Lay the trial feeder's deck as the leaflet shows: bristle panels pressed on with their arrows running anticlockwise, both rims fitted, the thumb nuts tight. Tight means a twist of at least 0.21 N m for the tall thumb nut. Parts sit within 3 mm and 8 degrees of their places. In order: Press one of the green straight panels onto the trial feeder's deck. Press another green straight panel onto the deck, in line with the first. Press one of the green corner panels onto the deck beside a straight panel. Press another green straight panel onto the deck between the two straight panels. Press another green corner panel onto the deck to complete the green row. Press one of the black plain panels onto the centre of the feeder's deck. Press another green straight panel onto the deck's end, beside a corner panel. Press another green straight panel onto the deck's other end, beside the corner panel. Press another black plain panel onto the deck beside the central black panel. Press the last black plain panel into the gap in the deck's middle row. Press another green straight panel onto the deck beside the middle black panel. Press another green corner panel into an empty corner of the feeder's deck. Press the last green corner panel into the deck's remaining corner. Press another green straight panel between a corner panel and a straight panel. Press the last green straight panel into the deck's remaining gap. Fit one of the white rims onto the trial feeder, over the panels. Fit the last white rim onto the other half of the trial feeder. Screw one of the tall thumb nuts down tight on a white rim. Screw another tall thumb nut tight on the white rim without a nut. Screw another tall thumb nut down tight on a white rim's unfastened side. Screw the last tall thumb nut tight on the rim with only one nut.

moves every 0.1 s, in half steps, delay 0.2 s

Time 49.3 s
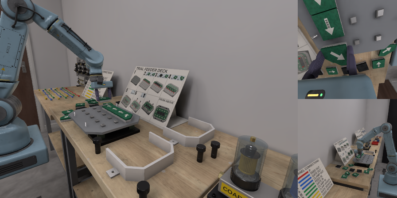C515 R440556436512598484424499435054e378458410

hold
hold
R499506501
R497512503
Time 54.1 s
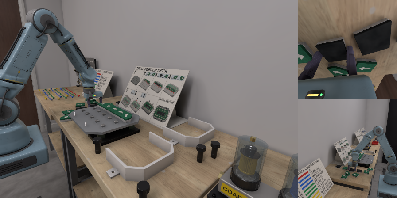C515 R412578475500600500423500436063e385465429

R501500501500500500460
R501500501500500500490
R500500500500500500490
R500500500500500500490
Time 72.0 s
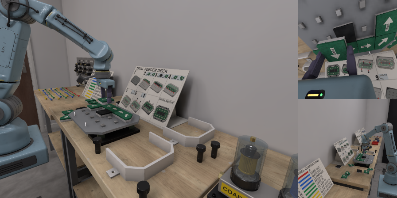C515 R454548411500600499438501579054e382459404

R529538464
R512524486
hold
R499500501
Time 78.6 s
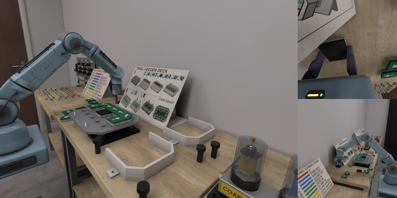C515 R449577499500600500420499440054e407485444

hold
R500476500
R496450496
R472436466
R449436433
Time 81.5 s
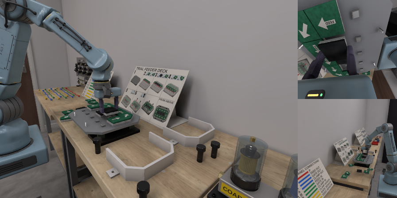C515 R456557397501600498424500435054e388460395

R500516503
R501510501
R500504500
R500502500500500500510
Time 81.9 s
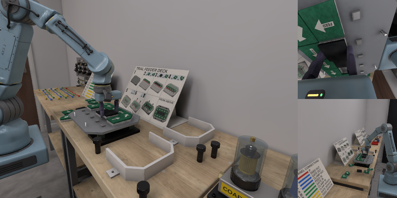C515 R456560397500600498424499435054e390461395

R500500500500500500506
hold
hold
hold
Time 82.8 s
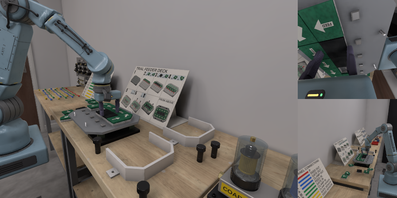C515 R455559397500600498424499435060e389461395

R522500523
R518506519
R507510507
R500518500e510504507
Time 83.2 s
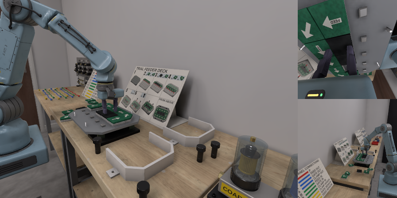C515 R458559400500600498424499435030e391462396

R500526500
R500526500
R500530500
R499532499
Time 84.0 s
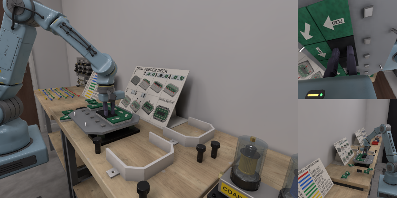C515 R459561400501600499424500435019e393463397

R499488499
hold
hold
R489484511
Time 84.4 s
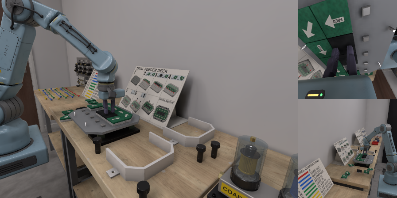C515 R459559400500600498424499435020e391462397

R474470525500498500500
R448468550500494500500
R427478571501492501540
R415486582501492501540
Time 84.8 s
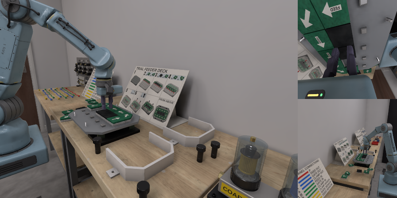C515 R455554404500600498425499434020e388460398

R415496582500492500540
R414504584500490500536
R413508585501492501500
R415514582501492501500
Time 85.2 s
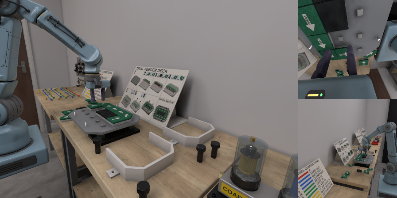C515 R434552424500600499430499428053e371456401

R414520584500492500500
R415524582500492500500
R418532579501492501500
R423544575501492501500
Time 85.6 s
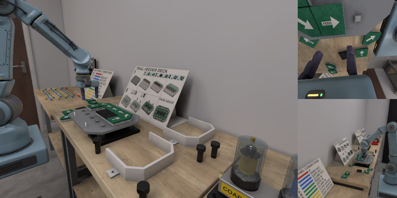C515 R417556440500600499434500425063e365455403

R430554568500492500500
R451554547
R476546524501498501500
R491528508
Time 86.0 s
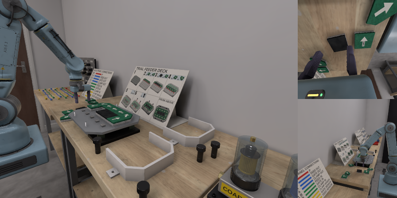C515 R401566456500600499439499421063e368456409

hold
hold
hold
R500516500501498499500
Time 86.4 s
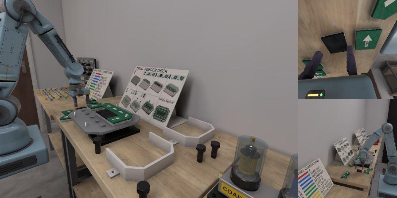C515 R399571458500600500439499421063e372457414

R500532500
R500532500
R501524499
hold
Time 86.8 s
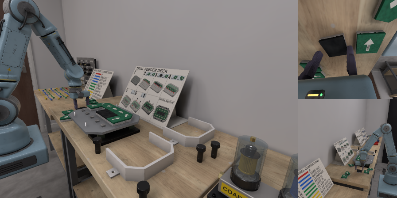C515 R399575458500600500440500420063e374458416

R501504501500500500460
R500500503500500500460
R501502501500500500460
R501500501500500500460
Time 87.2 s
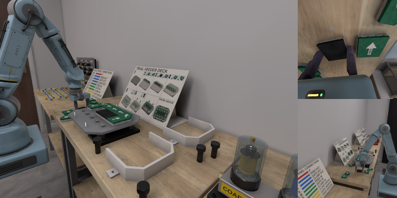C515 R399577458500600500440500420057e377459418

R500500500500500500490
R500500500500500500490
R500500500500500500490
hold
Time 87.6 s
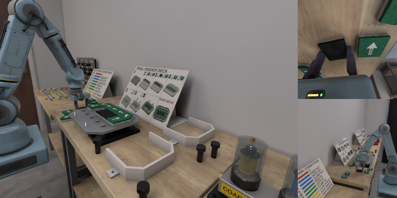C515 R399577458500600500440500420054e377459418

hold
R501482499
R504458496
R517432480500504500500
R533418465500506500500
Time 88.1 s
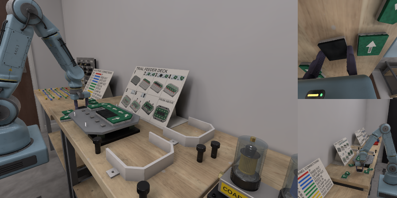C515 R400575458500600500440500420054e376459417

R549424450500508500500
R560436439500510500500
R569450430499510501500
R570462426500510500500
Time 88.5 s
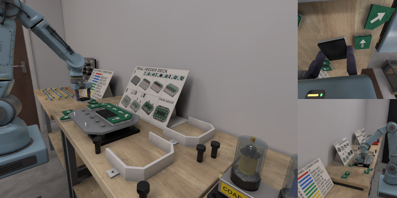C515 R408558449501600501436501423054e365455406

R575476422500512500500
R573486420499512499500
R575500422499512499500
R570514426500510500500
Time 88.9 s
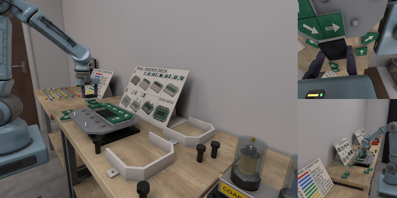C515 R426551431500600500429501430054e364455401

R550526448500508500500
R527528471
R510518487
hold
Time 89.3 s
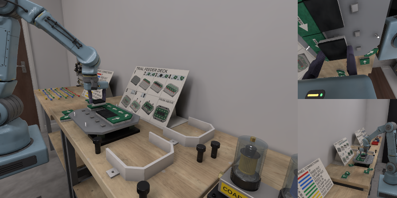C515 R437554419500600500425500434054e372456401

hold
R500500503
hold
R499506501
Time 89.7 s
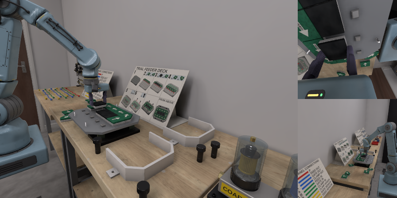C515 R437556418500600500425500434054e374456401

R499512501497502500500
R499516501
R500518500500500500500
R500516500
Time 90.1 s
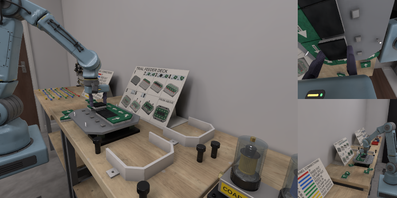C515 R437558419500600499424500435054e375457401

R501512501
hold
R500502500500500500510
R500500500500500500506
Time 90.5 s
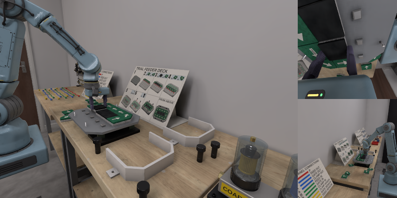C515 R437561419500600499424500435054e377457402

hold
hold
hold
R499496499
R497492497
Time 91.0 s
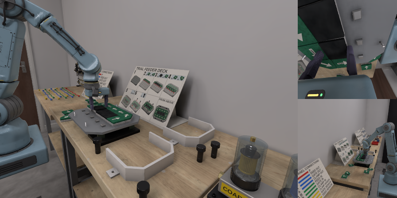C515 R437561419500600499424500435060e378457402

R499490499
R503488503500500500460
R514492512
R522500520
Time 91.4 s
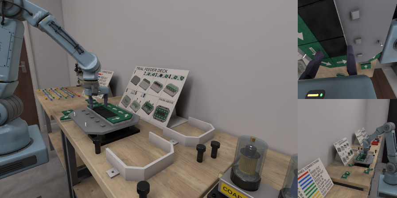C515 R437559418500600499424500435060e376457401

R520506517
R507510507
R500518500
R499526499
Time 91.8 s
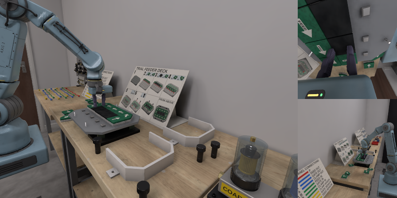C515 R441559422500600499424500435023e379458402

R499526499
R499532499
hold
R499530499
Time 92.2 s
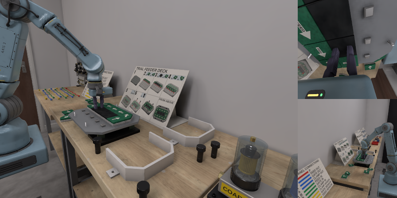C515 R441561422501600500424501435020e381458403

R500508500
R500488500
R499482499
hold
hold
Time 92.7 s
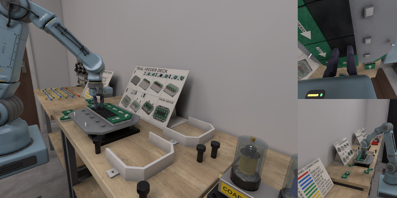C515 R441560422500600500424500435020e380458403

hold
R500508500
R503518500
R503526500
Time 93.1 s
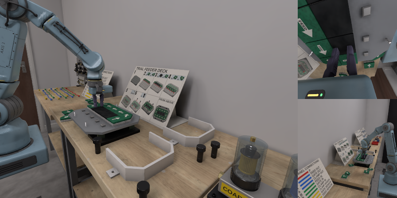C515 R440559421500600499424500435020e379458402

R500528500
R499536499
R499544499
R499546499
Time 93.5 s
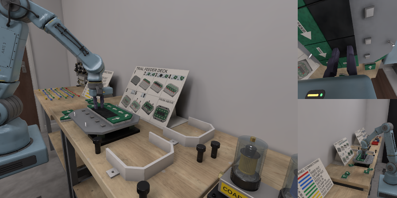C515 R441561422501600500424501435019e381458403

R499542499
R504502501500500500500
hold
hold
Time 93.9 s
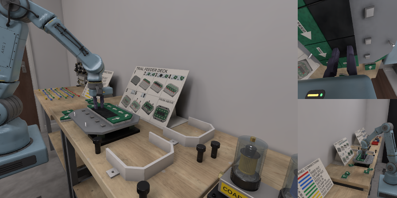C515 R441561422501600500424501435019e381458403

hold
hold
R499494499
R497484503
R491474514
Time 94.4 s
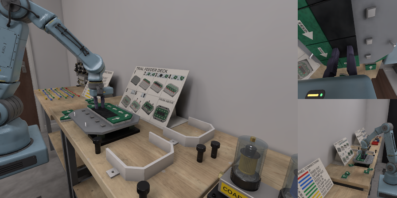C515 R441561422501600500424501435020e381458403

R483470534
R465476565500498500500
R448484590499498501540
R441494602499498501540
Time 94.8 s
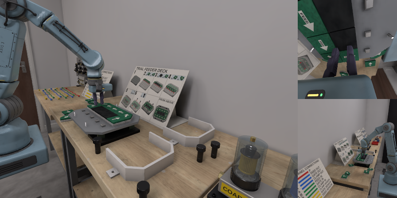C515 R439556425502600500424501435020e377457403

R442502604500498500540
R441508605500498500536
R439510604501498501500
R441512602501498501500
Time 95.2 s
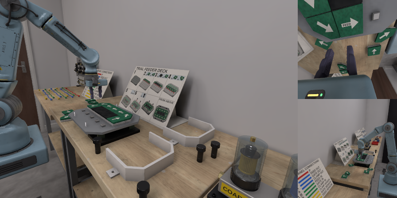C515 R427554447501600500426501433040e373457407

R442516604500498500500
R442520604500498500500
R441522602500498500500
R441524602501496501500
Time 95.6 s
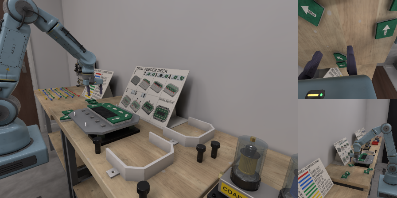C515 R414557470501600500427501432063e375459416

R442528601
R443534600500498500500
R448538593
R461540569500498500500
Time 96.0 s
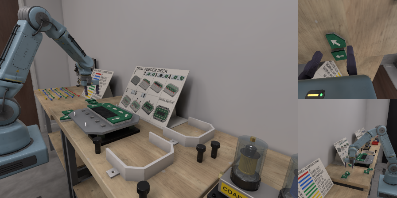C515 R401562492500600500428500431063e378464431

R477536539
R490520518
R497506506
hold
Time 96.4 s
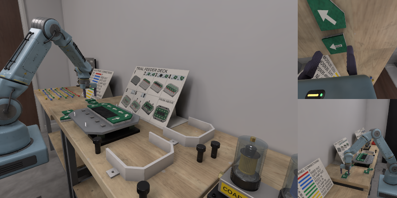C515 R392571508500600499429500430063e380471444

hold
R503518500
R503534500501500501500
R503534500
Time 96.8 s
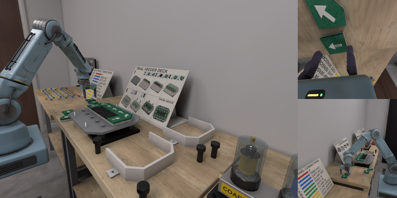C515 R391572509500600500429500430063e380471445

R501522499
R500512500
R500506500500500500460
R500502500500500500460
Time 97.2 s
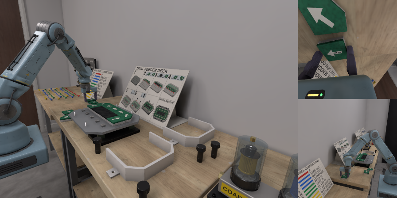C515 R392578509500600500429500430063e382474448

R503500500500500500460
R501500501500500500460
R501500501500500500490
R500500500500500500490
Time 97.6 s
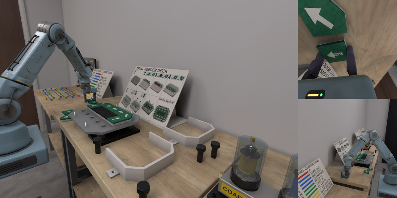C515 R392579509500600500429500430055e382474448

R500500500500500500490
hold
hold
hold
R500478500
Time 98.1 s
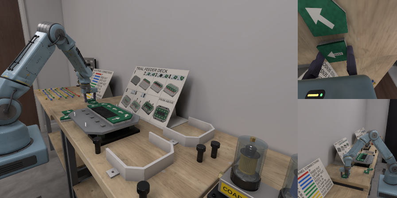C515 R392579509500600500429500430054e382474448

R501454496500502500500
R512432475500512500500
R522422451500522500500
R534430426500534500500
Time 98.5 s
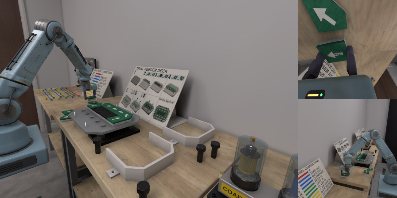C515 R393572508500600500428500431054e381472446

R539450409500542500500
R542468403499546501500
R544474399499548501500
R545478397500548500500
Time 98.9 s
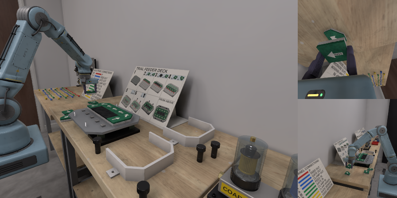C515 R400559491500600501412500453054e376463430

R545480397500548500500
R545484397500548500500
R547488396497548500500
R547490396497548500500
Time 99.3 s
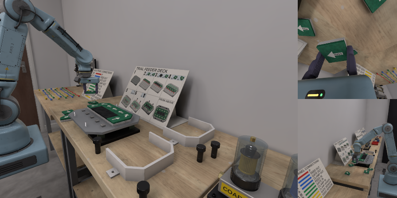C515 R410554468500600502401500488054e370457416

R547492396500548500500
R544496396500548500500
R545498397500548500500
R547502396500550500500
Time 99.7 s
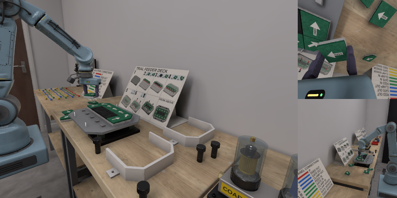C515 R420552445500600502403499525054e366455406

R547504396500548500500
R547510399499546501500
R544516404499544501500
R534524428499534499500
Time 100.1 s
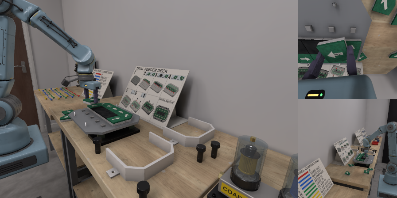C515 R430552422500600502419499559054e366455402

R519526454499522499500
R509518480
R503506494500502500500
hold
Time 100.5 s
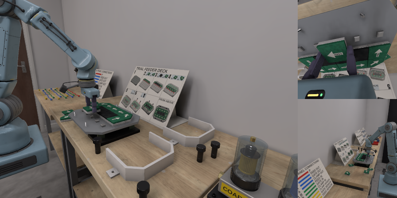C515 R437558408500600502435499576054e373456401

hold
R499504501
R497508500497500500500
R499516499
R499520499
